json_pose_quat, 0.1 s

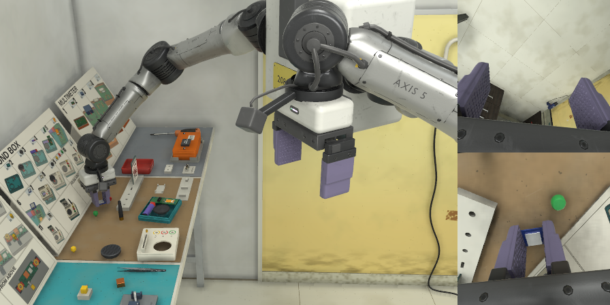R 455 -502 33, 0 0 -100, 99 10 0, 23. L 367 441 532, 0 0 -100, 0 -100 0, 94. Base. Camera 737 947 847, -40 -81 -42, -89 46 -2
{"right": {"position": [0.455, -0.502, 0.033], "rotation": [0.002, 0.670, 0.742, 0.001], "gripper": 0.023}, "left": {"position": [0.367, 0.441, 0.532], "rotation": [0.000, 1.000, 0.000, 0.000], "gripper": 0.094}, "base": [0.000, 0.000, 0.000]}

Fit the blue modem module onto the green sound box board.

{"right": {"position": [0.422, -0.490, 0.051], "rotation": [0.002, 0.726, 0.687, 0.000], "gripper": 0.014}, "left": {"position": [0.367, 0.441, 0.531]}}
